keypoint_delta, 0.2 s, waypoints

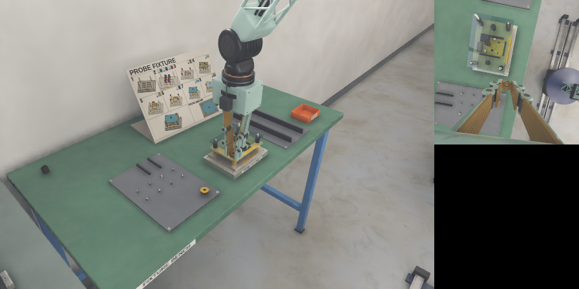R 58 579 797, -1 100 1, 77 1 -64, 25. Base. Camera 710, 1 57 82, 100 -1 0

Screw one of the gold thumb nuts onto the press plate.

R505483535511501490492500506 B500500500
